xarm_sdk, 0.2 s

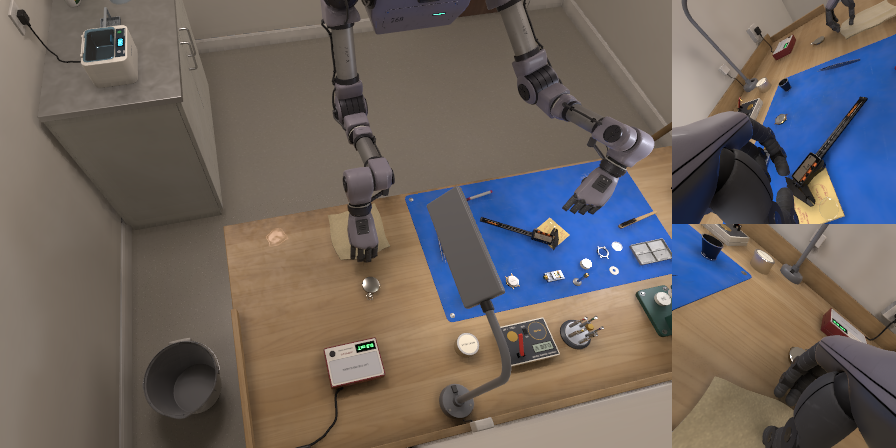R 575 -253 22, 0 -1 -100, 100 -1 0, 30, tips 15 24 124, 22 69 125, 5 69 125, -13 70 122, -33 71 109. L 613 336 114, 1 -1 -100, -58 81 -2, 4, tips 15 -33 108, 22 -60 109, 5 -44 74, -11 -40 66, -27 -38 59. Base. Camera 1087 -490 1178, -46 13 -88, 23 97 2
right.set_servo_cartesian([575.1, -252.7, 22.1, 179.8, 0.4, 89.6])
right.set_gripper_position(267)
right.move_thumb(15.2, 24.1, 124.4)
right.move_index(22.5, 69.3, 125.4)
right.move_middle(5.0, 69.2, 125.3)
right.move_ring(-12.8, 69.8, 121.8)
right.move_little(-33.0, 70.5, 109.3)
left.set_servo_cartesian([612.6, 336.0, 114.0, -179.1, -0.2, -144.3])
left.set_gripper_position(31)
left.move_thumb(15.3, -33.1, 108.4)
left.move_index(22.0, -59.7, 109.3)
left.move_middle(5.0, -43.6, 73.8)
left.move_ring(-11.3, -39.9, 66.1)
left.move_little(-27.1, -37.9, 58.9)
base.move(0.0, 0.0, 0.0)

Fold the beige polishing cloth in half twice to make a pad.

right.set_servo_cartesian([575.1, -252.7, 18.1, 179.8, 0.4, 89.6])
right.set_gripper_position(268)
right.move_thumb(15.3, 23.6, 124.4)
right.move_index(22.5, 68.7, 125.7)
right.move_middle(5.0, 69.1, 125.3)
right.move_ring(-13.3, 70.0, 121.8)
right.move_little(-33.1, 70.8, 109.3)
left.set_servo_cartesian([612.5, 336.0, 114.0, -179.1, -0.2, -144.3])
left.set_gripper_position(34)
left.move_thumb(15.4, -32.9, 108.4)
left.move_index(22.4, -59.7, 109.3)
left.move_middle(5.0, -43.1, 73.4)
left.move_ring(-11.5, -40.2, 65.6)
left.move_little(-27.5, -38.0, 58.4)
base.move(0.3, -0.3, 0.0)
